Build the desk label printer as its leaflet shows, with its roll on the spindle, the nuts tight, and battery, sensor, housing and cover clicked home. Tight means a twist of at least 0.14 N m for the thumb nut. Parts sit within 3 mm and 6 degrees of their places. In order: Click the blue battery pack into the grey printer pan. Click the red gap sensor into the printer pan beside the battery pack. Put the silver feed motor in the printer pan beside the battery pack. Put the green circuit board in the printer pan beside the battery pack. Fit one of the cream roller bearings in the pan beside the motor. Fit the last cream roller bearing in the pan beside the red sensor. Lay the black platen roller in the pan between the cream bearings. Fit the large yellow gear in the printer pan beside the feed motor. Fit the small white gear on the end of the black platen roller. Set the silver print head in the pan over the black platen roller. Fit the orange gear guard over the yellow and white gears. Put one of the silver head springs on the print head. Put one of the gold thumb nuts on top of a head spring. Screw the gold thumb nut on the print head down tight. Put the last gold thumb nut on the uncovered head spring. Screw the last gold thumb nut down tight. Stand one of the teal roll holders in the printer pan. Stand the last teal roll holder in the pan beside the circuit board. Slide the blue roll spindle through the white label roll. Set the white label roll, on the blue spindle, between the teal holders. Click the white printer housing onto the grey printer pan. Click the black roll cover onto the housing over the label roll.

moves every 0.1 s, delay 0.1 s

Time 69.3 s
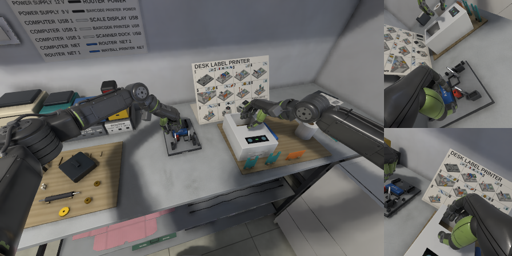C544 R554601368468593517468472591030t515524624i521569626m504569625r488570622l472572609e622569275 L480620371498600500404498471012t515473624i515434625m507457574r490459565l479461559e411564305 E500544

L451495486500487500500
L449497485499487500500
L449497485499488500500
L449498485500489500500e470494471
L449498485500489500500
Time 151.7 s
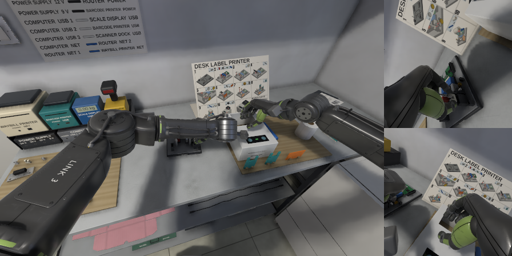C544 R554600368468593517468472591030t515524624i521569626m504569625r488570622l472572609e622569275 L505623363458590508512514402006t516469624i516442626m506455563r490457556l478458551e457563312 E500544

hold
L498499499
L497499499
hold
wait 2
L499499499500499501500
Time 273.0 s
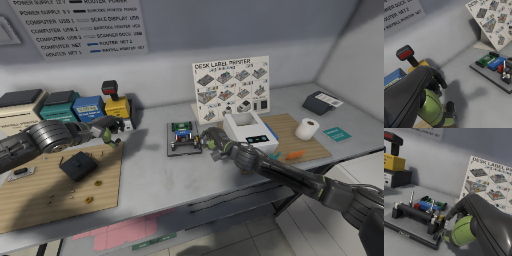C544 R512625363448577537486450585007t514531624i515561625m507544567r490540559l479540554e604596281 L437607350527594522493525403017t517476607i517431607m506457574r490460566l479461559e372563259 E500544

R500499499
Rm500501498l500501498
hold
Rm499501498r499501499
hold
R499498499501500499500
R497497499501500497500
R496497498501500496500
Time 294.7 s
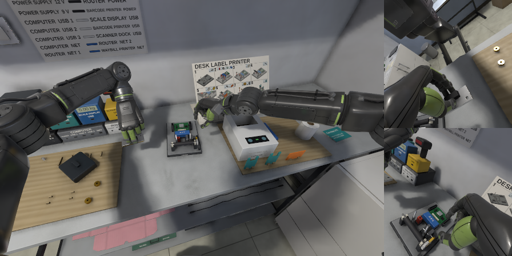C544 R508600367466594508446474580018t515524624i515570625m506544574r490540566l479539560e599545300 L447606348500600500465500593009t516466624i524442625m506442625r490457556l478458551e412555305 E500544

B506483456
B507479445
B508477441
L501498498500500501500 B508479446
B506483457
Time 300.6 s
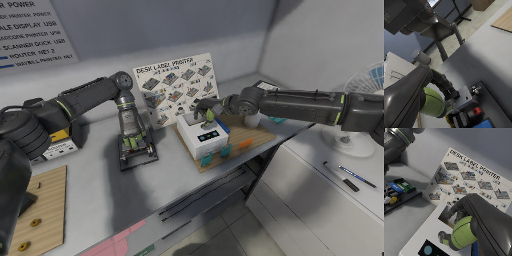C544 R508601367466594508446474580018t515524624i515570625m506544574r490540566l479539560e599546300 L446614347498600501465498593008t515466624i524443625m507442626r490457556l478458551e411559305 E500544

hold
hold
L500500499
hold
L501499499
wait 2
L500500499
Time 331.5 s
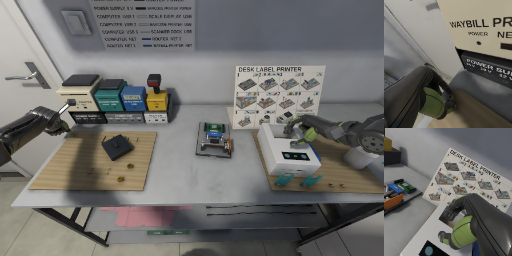C544 R589601346473593524492473596029t515525625i523569625m506569625r490540566l478539559e635554242 L356634383506598520586505450007t515469624i515438626m506457574r490460566l479461559e390568288 E500544

Lt500497500i501505500
Lt500497500i501505500
Lt500496500i501505500
Lt500499500i500502499
Lt500495498i500506497m500500499r500500499l500500499
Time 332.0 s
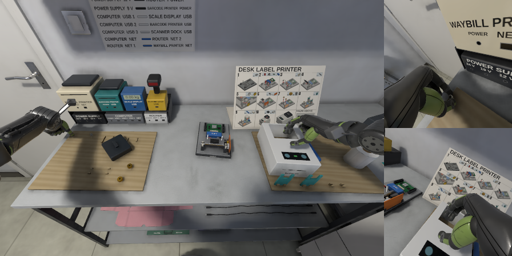C544 R589601346473593524492473596029t515525625i523569625m506569625r490540566l478539559e635554242 L356634383506598520586505450001t515466624i516444626m506457574r490460566l479461559e390568288 E500544

Lt501493497i501508496m500500497r500500497l501500497
Lt501492497
Lt501492498m500500497r500500497
Li501507498m500500497r500500497l501500497
Lt501491498i501508498m500500497
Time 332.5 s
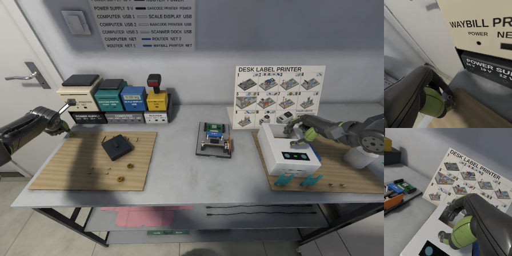C544 R589601346473593524492473596029t515525625i523569625m506569625r490540566l478539559e635554242 L356634383506598520586505450000t515465624i516445625m506456571r490460563l479461557e390568288 E500544

Lm500500497r500500497
L500498499m500500497r500500497l500500498
L501495499i502509496m500500497
L502490499m500500497r500499497l500499498
L507483498t501491497m500500497
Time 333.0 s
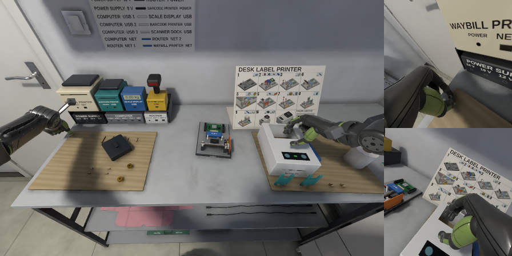C544 R589601346473593524492473596029t515525625i523569625m506569625r490540566l478539559e635554242 L356633383506598520586505450000t515465624i517446625m507456566r491460559l479461553e389568288 E500544

L513477498500501500500t501492498i501507498l500499499
L522472497500502500500t500498499i500502500m500499499r499498499l500499500
L531468496500503500500t500497499i500503499
L492507499500499500500t499499501i499500501m500500511r500501509l500501508
L477521501
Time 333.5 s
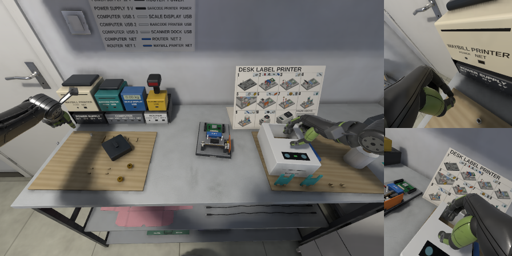C544 R589601346473593524492473596029t515525625i523569625m506569625r490540566l478539559e635554242 L365621382506598520585505448000t515461623i517449624m507455564r490458557l479459552e384562283 E500544

Lt500498501i500500501
Lt500496500
Lt500497499
Lt501493498i501507498m500500498r500500499l500500499
Lt502490496i502510496m500500497r500500497l501500497
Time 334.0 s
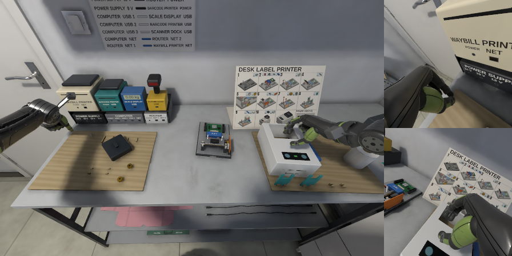C544 R589601346473593523492473596029t515525625i523569625m506569625r490540566l478539559e635554242 L360627382506598520586505449000t515460625i517448626m507456575r490460566l479461559e386565285 E500544

Lt502489496i502511496m500500497
Lt502488496i502511496m500500497r500500497l501500497
Lt501489496m500500497r500500497l500500498
Lm500500497l500500498
Lm500500497r500500497l500500498
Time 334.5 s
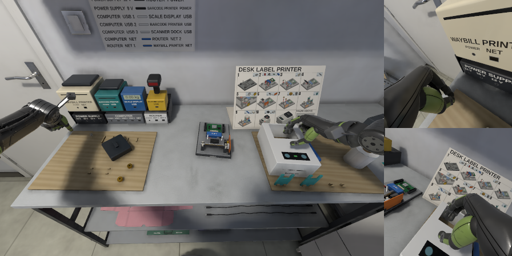C544 R589601346473593524492473596029t515525625i523569625m506569625r490540566l478539559e635554242 L359627382506598520586505449000t515459624i518449625m507456570r491460562l479461556e386565285 E500544

Lm500500497r500500497l500499498
Lm500500497l500499498
Lm500500497r499499498l500499498
Lm500500497l500499498
hold
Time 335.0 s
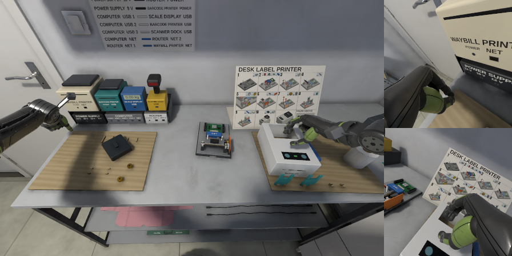C544 R589601346473593524492473596029t515525625i523569625m506569625r490540566l478539559e635554242 L359627382506598520586505449000t515459624i518450625m507456565r490460558l479460553e386565285 E500544

Lm500499498r500499499l500499499
hold
Lr500499499
Lr500498499
Lr500499499
L500497499t502491497i501509496m500500501r500499501l500500501
L501493499500501500500t501495498i500503498m500501505r500501504
L502490499499503501500t501510500i498488500m500501507r500502508l501502505
L504490499499505501500t500516500i497482500m500503509r500502505l501503507
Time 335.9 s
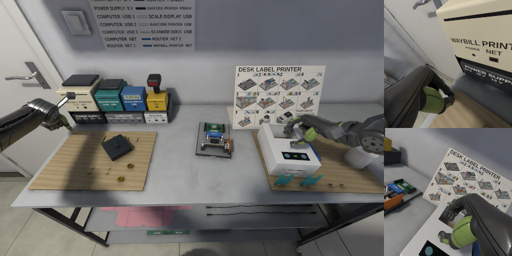C544 R589601346473593524492473596029t515525625i523569625m506569625r490540566l478539559e635554242 L360626382506598520586505449000t515459624i517449625m507455564r490458557l478458552e386564285 E500544

L509491499498509501500m500501507
L513494500497513502500i499490500m500501504r500500502l500501504
L517497500496516503500m500499502
L520500500496517503500r500500502
L522501500497518504500r500500502
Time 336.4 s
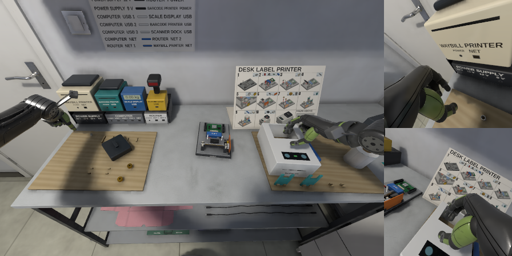C544 R589601346473593524492473596029t515525625i523569625m506569625r490540566l478539559e635554242 L365623382506599514574505433016t515475624i515431625m507457574r490460564l479461559e385563283 E500544

L523501499497518504500e498496498
L522501499497518504500
L521502499497518504500
L517504499497515504500
L512505499498512503500
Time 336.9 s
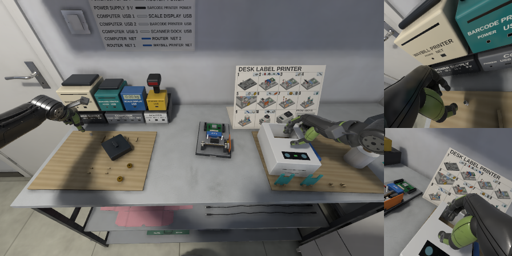C544 R589600346473593524492473596029t515525625i523569625m506569625r490540566l478539559e635554242 L377624382501600506546505411017t515476624i515431625m507457574r490460566l479461560e384561282 E500544

L509505499499509502500
L505504499499505501500
L502503499500502500500
hold
L499499499500500500500
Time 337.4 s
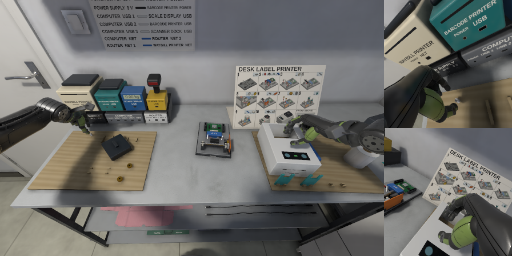C544 R589600347473593524492473596029t515525625i523569625m506569625r490540566l478539559e635554242 L381626382498600503533504406017t515476624i515431625m507457574r490460566l479461560e384563283 E500544

L500499499
hold
L500502498t500499500i500501500
L499507498t501494499i501505499m500500498r500500499l500499499
L499511498t500499500i500501500m499500500r500501500l501500500
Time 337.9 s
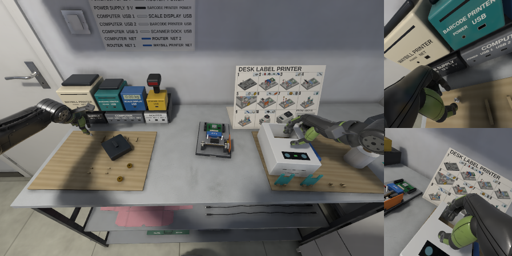C544 R589600346473593524492473596029t515525625i523569625m506569625r490540566l478539559e635554242 L381628382498600504533504406016t515475624i515431625m507457574r490460566l479461560e384563283 E500544

L500514499t500496499i500504499m500500499r500500499l500500499
L499513499t500500501i499501501m500500501r500500501l500500501
L500508499t500498500i500502500r500499500l500499500
L500503499t501494499i501506499m500500498r500500498l500499498
L500500499t500499500i500502500m499500500r499500500l501500500
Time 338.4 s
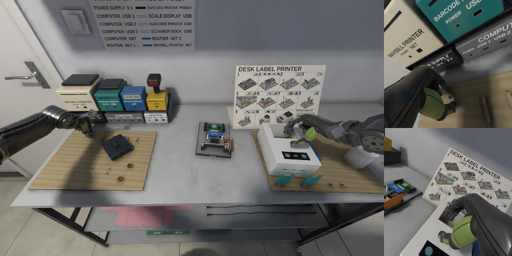C544 R589600346473593523492473596029t515525625i523569625m506569625r490540566l478539559e635554242 L381634382498600504533504406011t515472624i515434625m507457574r490460566l478461560e385566283 E500544

Lt500496499i500505499m500500499r500500499l500500499
Lt500501500i500499500m500500502r500500501l500501501
Lt500502501i500499501r500500501
Lt500499501i500501501
hold
Lt500496500i500505500
Lt499496500i500505500
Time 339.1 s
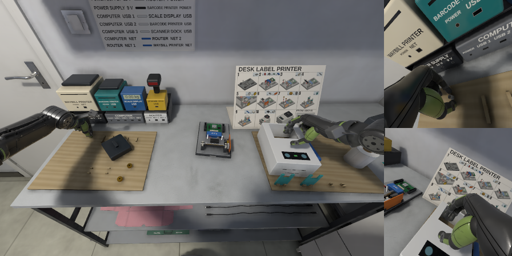C544 R589600346473593524492473596029t515525625i523569625m506569625r490540566l478539559e635554242 L381634382498600504533504406005t515468624i516439625m506457574r490460566l478461559e385566283 E500544

Lt499496500i500505500
Li501505500
Lt501500500i500502500
Lt501496499i501505498m500500499
Lt501491497i501509496m500500497r500500497l501499498
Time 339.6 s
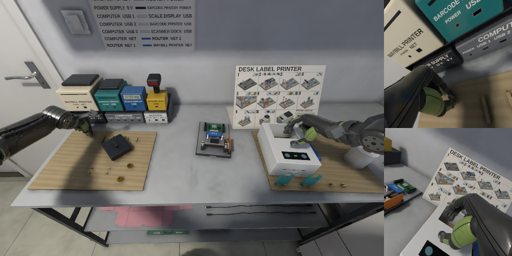C544 R589600347473593524492473596029t515525625i523569625m506569625r490540566l478539559e635554242 L381634382498600504533504406000t515465624i516443626m506457574r490460566l478461559e385566283 E500544

Lt501488496i502510496
Lm500500497r500500497l501499497
Li502510497m500500497r500500497
Lm500500497l501500498
Li501511496m500500497r500500497l500500498
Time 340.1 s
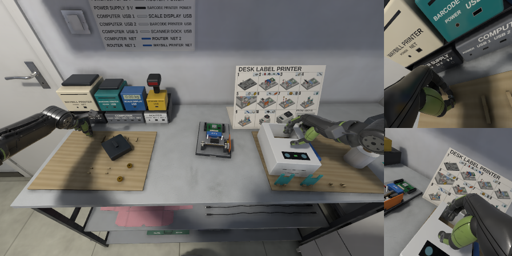C544 R589600346473593524492473596029t515525625i523569625m506569625r490540566l478539559e635554242 L381634382498600504533504406000t515464624i517444625m506457570r490460562l479460556e385566283 E500544

hold
L500497499m500500497r500499497l500500498
L501493499
L504486498m500500497r500499497l500499498
L509478498
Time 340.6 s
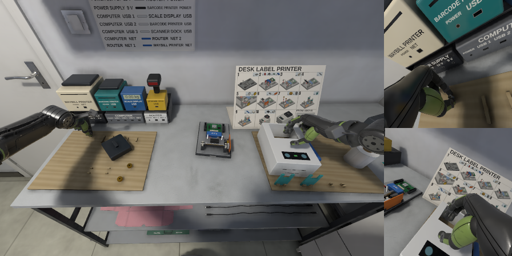C544 R589600346473593524492473596029t515525625i523569625m506569625r490540566l478539559e635554242 L381634382498600504533504406000t515464624i516445625m507456567r490459559l479460554e385566283 E500544

L517472497
L526468496i502510496m500499498r500499499l500499499e497485499
L534467495e498485499
L540470494e501489503
L545476494e504491506
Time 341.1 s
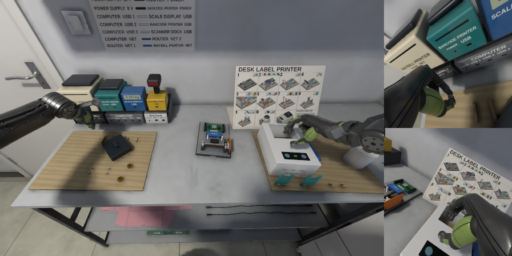C544 R589600347473593524492473596029t515525625i523569625m506569625r490540566l478539559e635554242 L390621381498600504533504406000t515464624i516445625m507456564r490458556l478459552e383559281 E500544

L548480494
L549485493
L551486494
L551489493
L551491493e517494519
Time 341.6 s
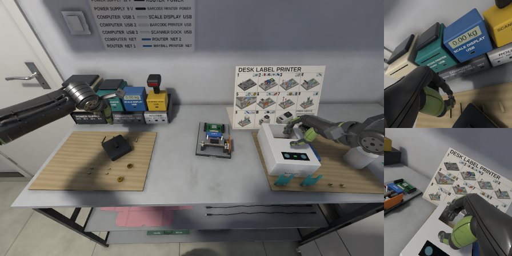C544 R589601347473593523492473596029t515525625i523569625m506569625r490540566l478539559e635554242 L419609377498600504533504406000t515464624i517445625m507455563r490458556l478458551e387556287 E500544

L551494493
L552495493
L552496493
L551497493
L551498492e532498522
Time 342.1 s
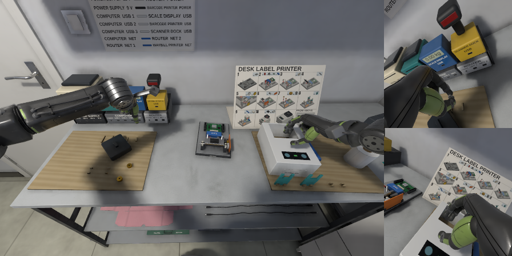C544 R588600346473593524492473596029t515525625i523569625m506569625r490540566l478539559e635554242 L444606374498600504533504406000t515464624i517445625m507455563r490458556l478458551e398555297 E500544

L552499492e533497520
L552500493e535498519
L551501493t502489497r499499499
L550501492
L551501492
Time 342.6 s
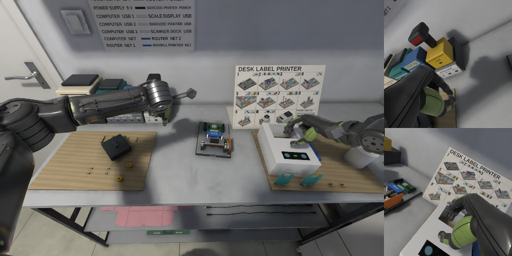C544 R588600346473593523492473596029t515525625i523569625m506569625r490540566l478539559e635554242 L476606370498600504533504406000t515464624i517445625m507455563r490458556l478458551e417554308 E500544

L551502493
L551502493e545501508
L551503492e546500505
L551503492e548502502
L549505492e549505499
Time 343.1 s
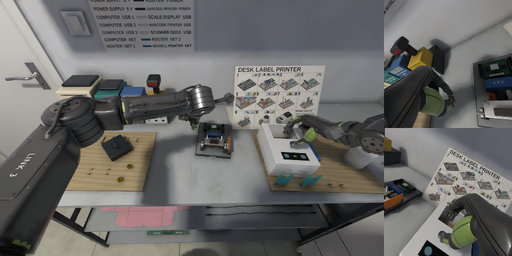C544 R588601346473593524492473596029t515525625i523569625m506569625r490540566l478539559e634554242 L504608366498600504533504406000t515464624i517445625m507455563r489457556l478458551e441556313 E500544

L548504493e548504495
L541506493
L533506495
L521507496
L511505497
